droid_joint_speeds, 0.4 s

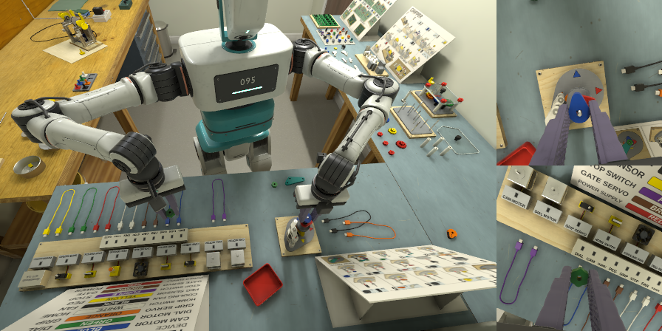R joints 107 69 -93 116 -79 98 46, 391 -321 198, 0 0 -100, 2 -100 0, 23. L joints 96 17 -96 77 97 -87 -136, 520 64 129, 0 0 -100, 26 97 0, 27. Torso joints 368. Base. Camera 709 -224 782, -54 23 -81, 36 93 2

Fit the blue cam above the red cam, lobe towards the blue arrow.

[0.00, 0.00, 0.00, 0.00, 0.00, 0.00, 0.00, 1.00, -0.07, 0.00, -0.02, 0.01, -0.06, 0.06, 0.00, 1.00, 0.000, 0.000, 0.000, 0.000]
